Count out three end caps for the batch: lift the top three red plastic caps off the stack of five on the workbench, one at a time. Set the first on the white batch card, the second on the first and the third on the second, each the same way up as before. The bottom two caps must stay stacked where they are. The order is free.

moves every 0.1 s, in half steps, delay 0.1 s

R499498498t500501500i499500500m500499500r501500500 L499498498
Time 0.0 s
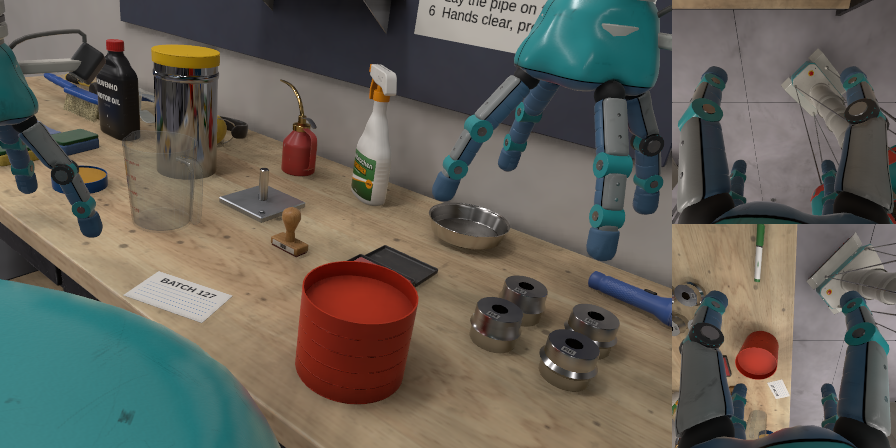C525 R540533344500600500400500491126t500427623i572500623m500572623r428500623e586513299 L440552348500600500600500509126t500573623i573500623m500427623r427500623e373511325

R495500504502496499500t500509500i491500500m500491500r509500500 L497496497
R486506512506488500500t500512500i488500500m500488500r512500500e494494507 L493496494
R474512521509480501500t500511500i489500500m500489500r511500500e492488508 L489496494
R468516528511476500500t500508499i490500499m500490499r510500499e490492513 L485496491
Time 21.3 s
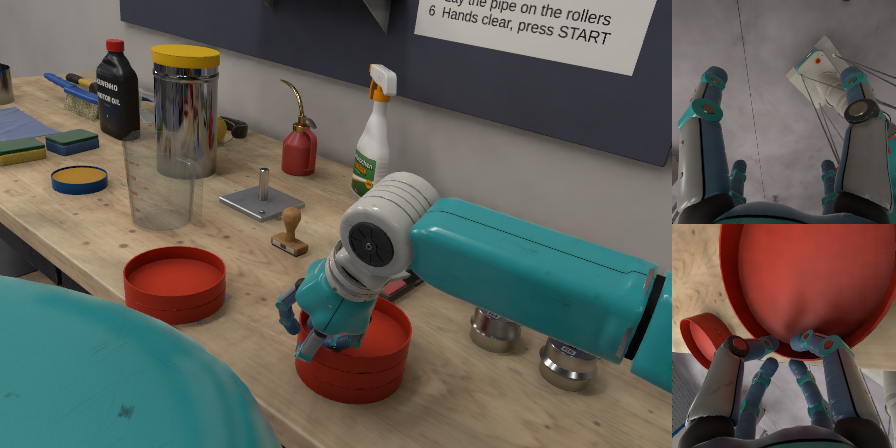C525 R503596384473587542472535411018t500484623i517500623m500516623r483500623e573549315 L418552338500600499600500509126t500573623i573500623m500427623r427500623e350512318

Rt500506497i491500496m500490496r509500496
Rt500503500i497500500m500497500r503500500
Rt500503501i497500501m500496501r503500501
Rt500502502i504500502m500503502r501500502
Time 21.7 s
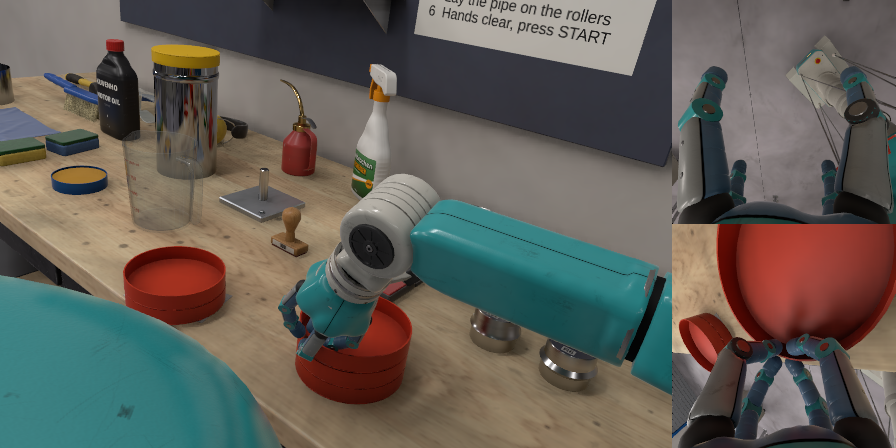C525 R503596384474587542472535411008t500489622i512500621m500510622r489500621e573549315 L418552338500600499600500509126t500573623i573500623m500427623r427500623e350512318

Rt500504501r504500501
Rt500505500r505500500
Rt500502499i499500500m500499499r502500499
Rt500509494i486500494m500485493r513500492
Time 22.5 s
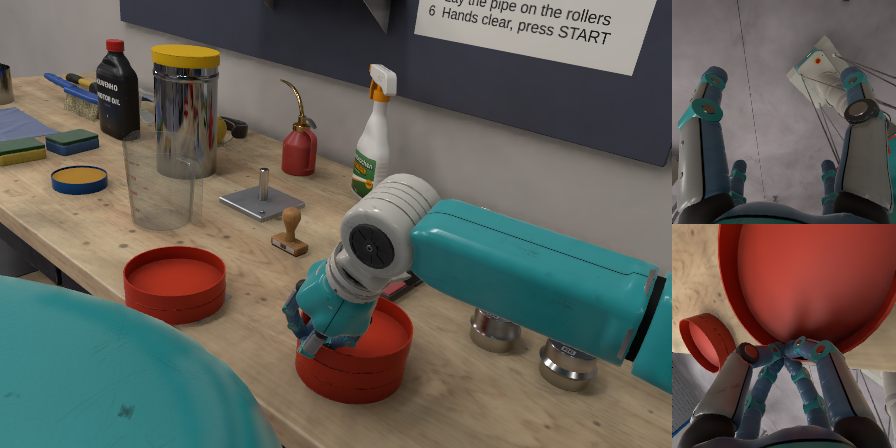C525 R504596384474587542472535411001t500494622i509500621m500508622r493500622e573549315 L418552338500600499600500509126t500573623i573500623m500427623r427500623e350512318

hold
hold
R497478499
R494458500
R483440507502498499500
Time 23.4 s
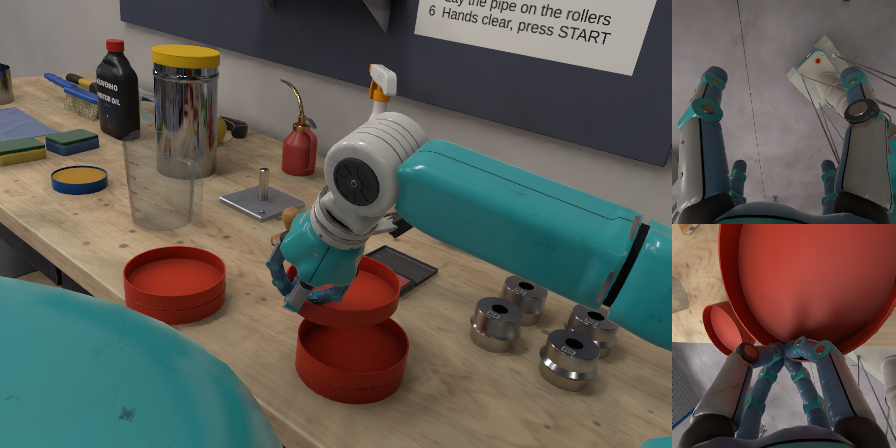C525 R496583387472587541476535409001t500494622i509500621m500508622r493500622e568544321 L418551338500600499600500509126t500573623i573500623m500427623r427500623e350512318

R403490542502478499500t500519486i477499483m499474479r527499479
R402496540502478499500i477499483m499474479
R402494540502478499500i477499483m499474479r527499479
R400498541502480499500i477499483m499474479r527499479
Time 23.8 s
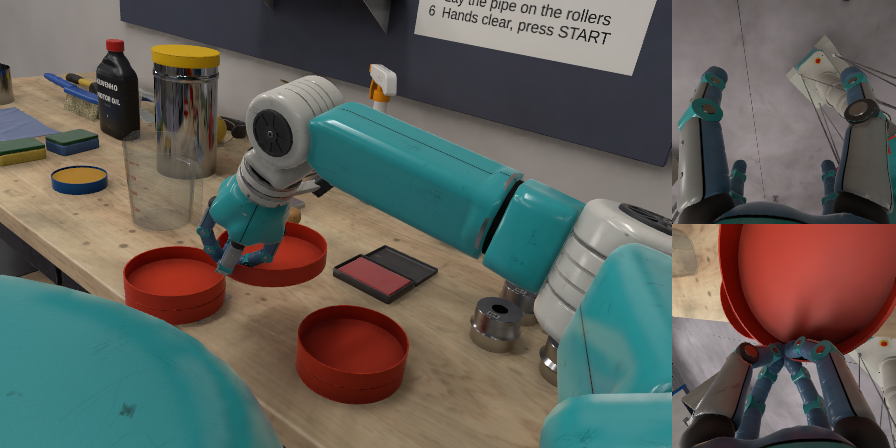C525 R475580396466587536491535407001t500494622i509500621m500508622r493500622e549544332 L418552338500600499600500509126t500573623i573500623m500427623r427500623e350512318

R404502540502482499500i477499483m499474479r527499479
R415508535500486500500t499519486i477499483m498474479r527499479
R432514528501492502500t499519486i477499483m498473479r527499479
R453522517503498501500t499519486i477499483m498473479r527499479
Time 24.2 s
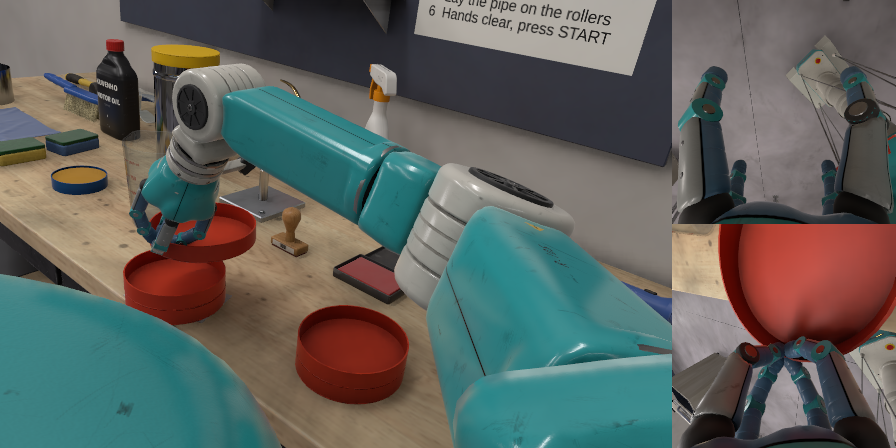C525 R455581405462587531504535406001t500494622i509500621m500508622r493500622e526542338 L418551338500600499600500509126t500573623i573500623m500427623r427500623e350512318

R473526509t499519486i477499483m498473479r527499479
R489516505t499519486i477499483m498473479r527499479
R498504501t499519486i477499483m498473479r527499479
Rt499519486i477498483m498473479r527499479
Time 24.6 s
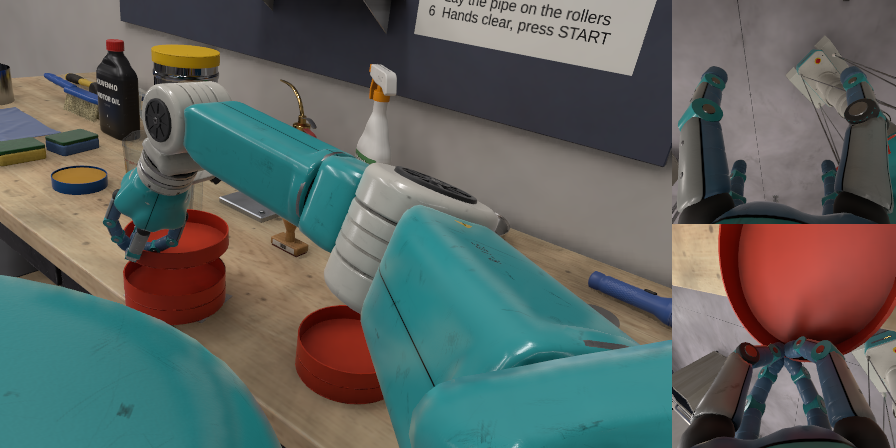C525 R447586409461587531505535407001t500494622i509500621m500508622r493500622e516544338 L418551338500600499600500509126t500573623i573500623m500427623r427500623e350512318

Rt499519486i477498483m498473479r527498479
R501500497t499519487i477498484m498473479r527498479
R501512497t499519487i477498484m498473479r527498479
R501524497t499519487i477498484m497473479r527498479
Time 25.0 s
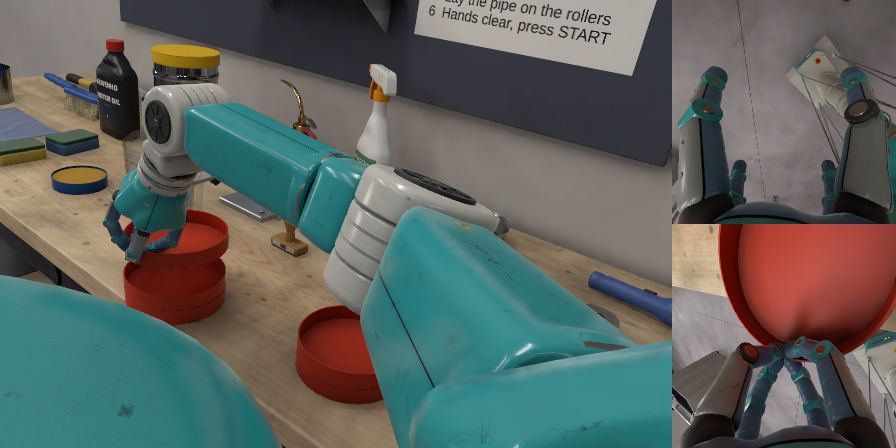C525 R448587409461587531505536407001t500494622i509500621m500508622r493500622e516544338 L418551338500600499600500509126t500573623i573500623m500427623r427500623e350512318

R500532496t499519486i477498483m497473479r527498479
R498530496500498500500t499519486i477498483m497473479r527498479
R499522498t499519486i477498483m497473479r527498479
R499512498t499515490i482498488m498479485r521498485
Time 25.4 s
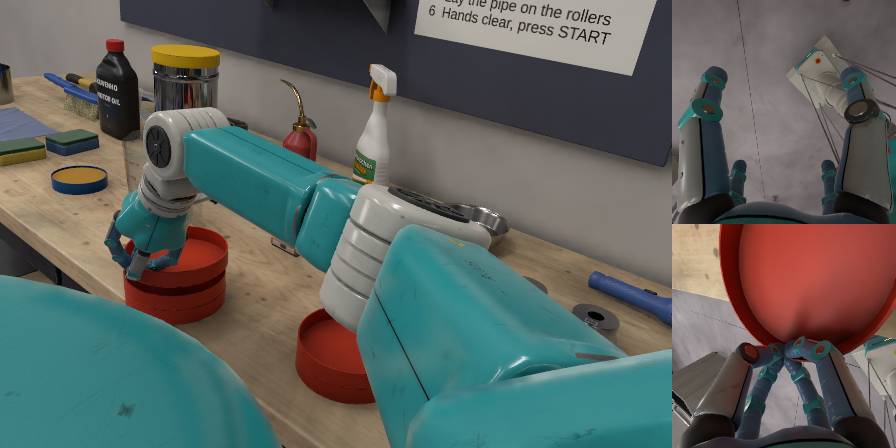C525 R447593408461587531505535407001t500494622i509500621m500508622r493500622e516547337 L418551338500600499600500509126t500573623i573500623m500427623r427500623e350512318

Rt500505497i494499497m499492496r508499496
Rt500499500i501500500m500501500r499500500
Rt500498500i502500500m500502500r498500500
Rt500497500i503500500m500503500r497500500
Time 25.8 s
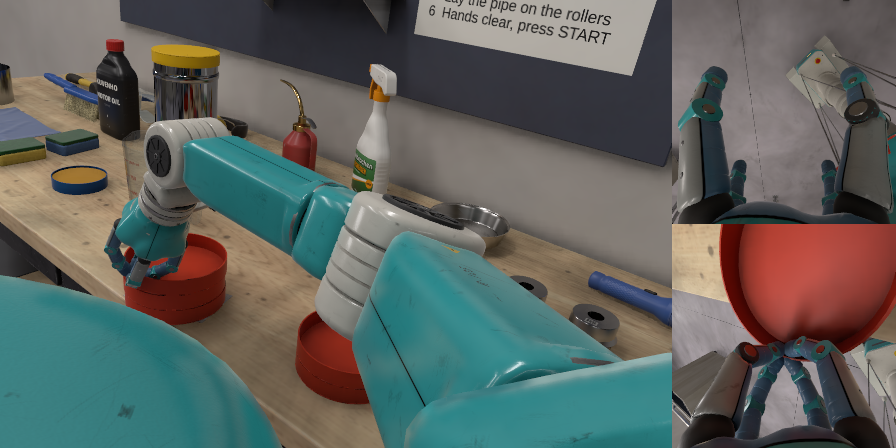C525 R447595408461587531505535407003t500492623i510500622m500509622r492500622e515548337 L418551338500600499600500509126t500573623i573500623m500427623r427500623e350512318

Rt500496500i504500500m500504500r496500500
Rt500489500i511500500m500510500r490500500
Rt500490500i511500501m500510500r490500500
Ri506500502m500506501r493500501
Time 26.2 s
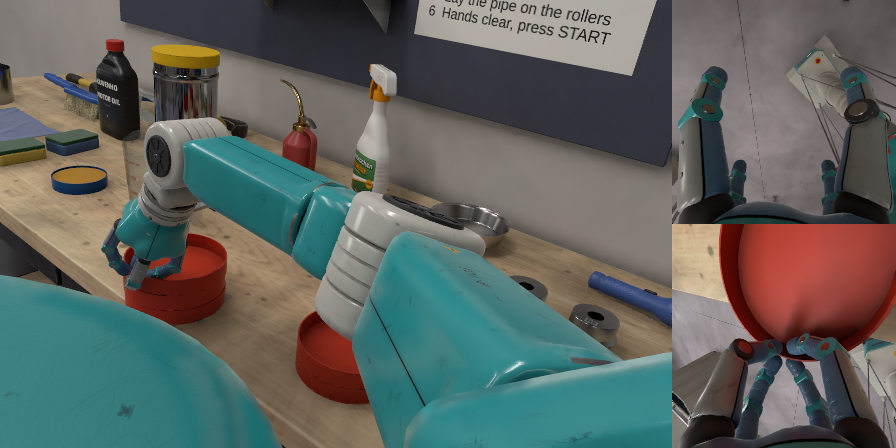C525 R447595408461587531505535407013t500487623i515500622m500513622r487500622e515548337 L418551338500600499600500509126t500573623i573500623m500427623r427500623e350512318

Ri501500501
hold
hold
R501474497t500500501
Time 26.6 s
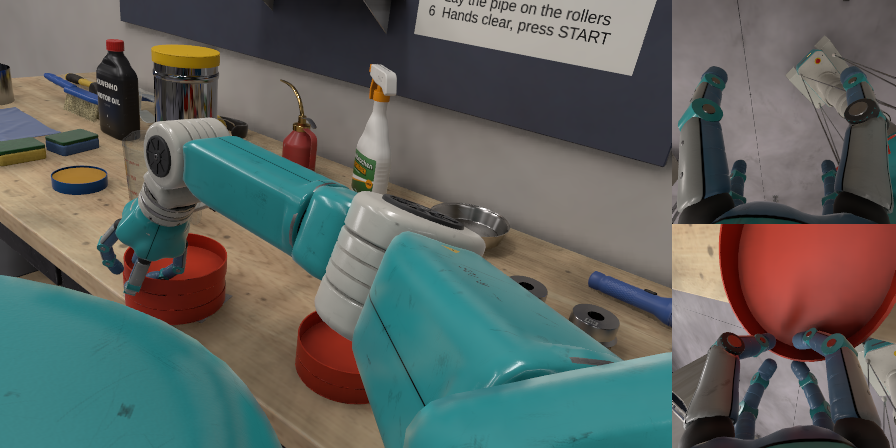C525 R447595408461587531505535407027t500480623i521500623m500520623r480500623e515548337 L418551338500600499600500509126t500573623i573500623m500427623r427500623e350512318

R501448497t500495500i505500500m500505500r495500500
R506428489t500487500i513500500m500514500r487500500
R510420477t500482500i519500500m500519500r481500500
R523420456m500516500e559466506
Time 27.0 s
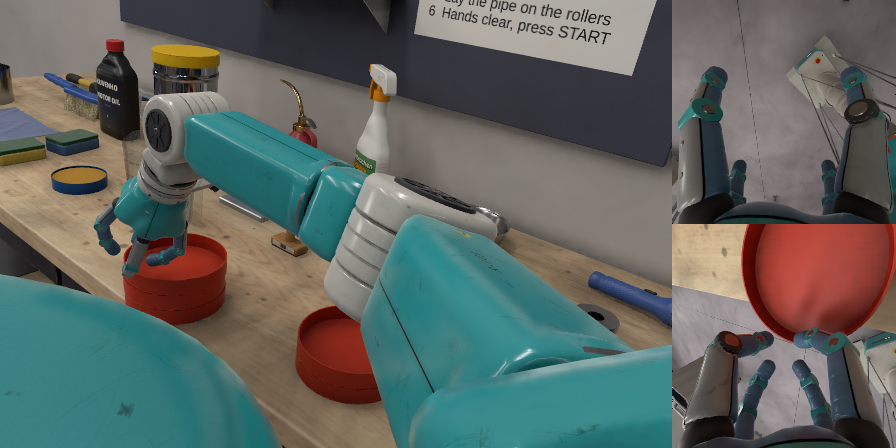C525 R448586407461587531505536407036t500475623i524500623m500524623r476500623e518544338 L418551338500600499600500509126t500573623i573500623m500427623r427500623e350512318

R531426438t500492500
R534438434i504500500
R529448438
R523462450498500501500
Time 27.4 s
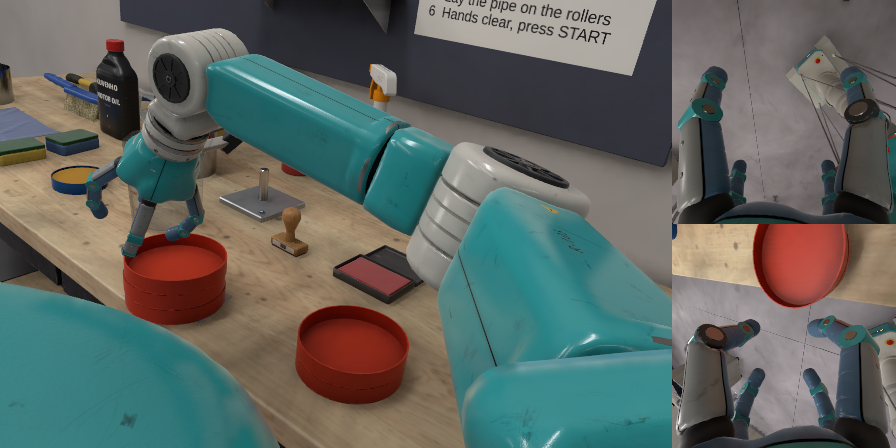C525 R453571396461587531505536407065t500461623i539500623m500539623r461500623e531538338 L418551338500600499600500509126t500573623i573500623m500427623r427500623e350512318

R517470463
R511484478
hold
hold
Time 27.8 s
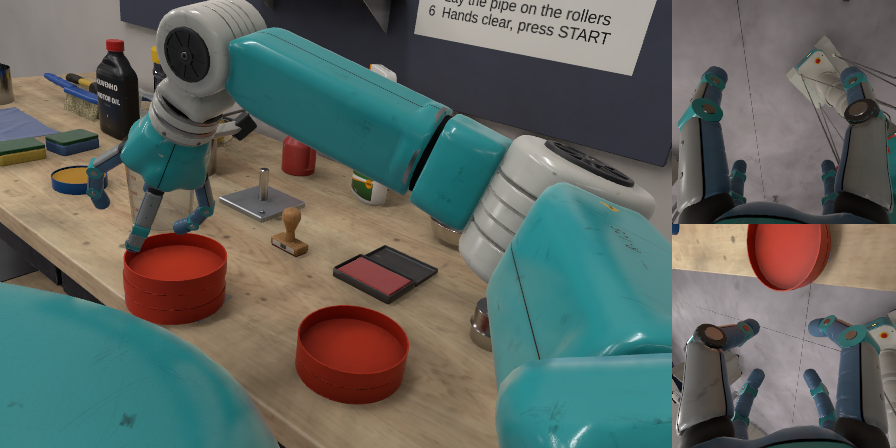C525 R457565388460587531505536407066t500460623i539500623m500540623r460500623e539536337 L418551338500600499600500509126t500573623i573500623m500427623r427500623e350512318

R500496500
hold
hold
hold
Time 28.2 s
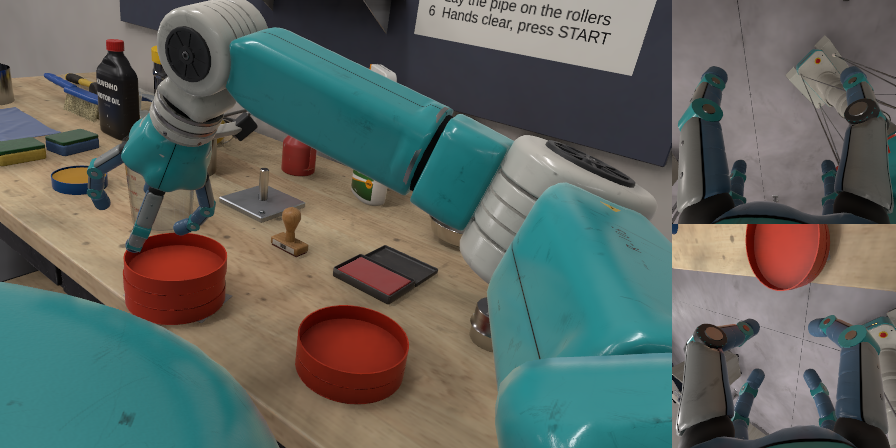C525 R457565388461587530505535407066t500460623i539500623m500540623r460500623e539536337 L418551338500600499600500509126t500573623i573500623m500427623r427500623e350512318

hold
hold
hold
hold
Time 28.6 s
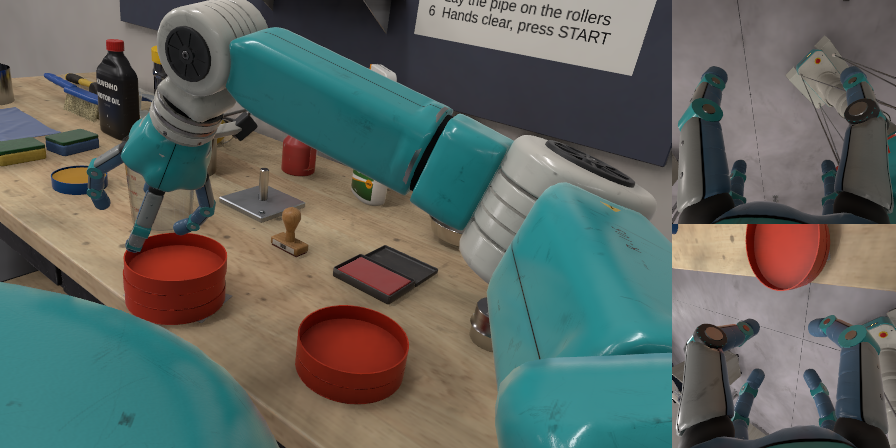C525 R457565388460587530505535407066t500460623i539500623m500540623r460500623e539536337 L418551338500600499600500509126t500573623i573500623m500427623r427500623e350512318

hold
hold
hold
hold
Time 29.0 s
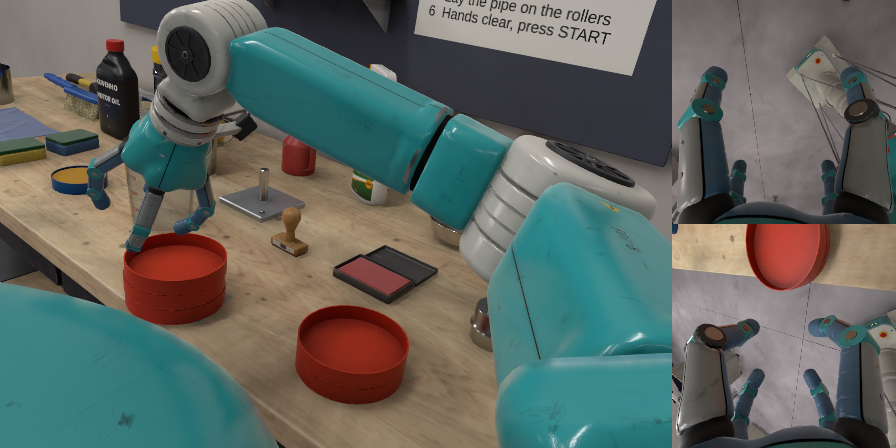C525 R457565388460587530505535407066t500460623i539500623m500540623r460500623e539536337 L418551338500600499600500509126t500573623i573500623m500427623r427500623e350512318

done
